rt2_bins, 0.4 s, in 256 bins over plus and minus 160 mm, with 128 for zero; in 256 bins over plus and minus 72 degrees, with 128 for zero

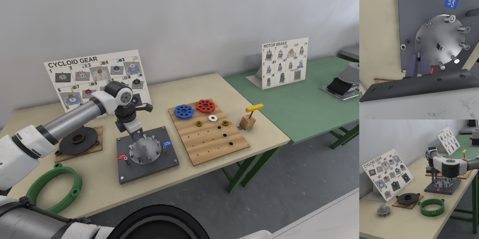R 660 24 46, -1 0 -100, -94 -34 1, 10. Base. Camera 246 -27 535, 66 -24 -72, -34 -94 0

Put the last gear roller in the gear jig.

0 128 128 121 128 128 128 195 128 128 128
